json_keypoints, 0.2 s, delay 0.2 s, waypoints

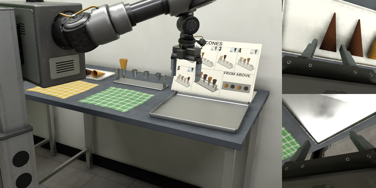R 501 -350 1033, 0 0 -100, 0 -100 0, 110. L 564 559 892, 39 10 -92, 26 -96 0, 63. Base. Camera -501 -1083 1369, 67 67 -32, 70 -71 0
{"right": {"points": [500.7, -350.0, 1153.3, 500.7, -285.0, 1033.2, 500.7, -415.0, 1033.3]}, "left": {"points": [517.9, 546.3, 1002.3, 575.0, 519.0, 892.3, 553.2, 598.7, 892.3]}, "base": [0.0, 0.0, 0.000]}

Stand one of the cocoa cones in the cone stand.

{"right": {"points": [500.6, -349.8, 1153.7, 500.6, -284.8, 1033.7, 500.5, -414.8, 1033.7]}, "left": {"points": [526.6, 549.1, 981.4, 583.3, 522.6, 871.5, 563.0, 599.7, 871.4]}, "base": [0.0, 0.0, 0.001]}
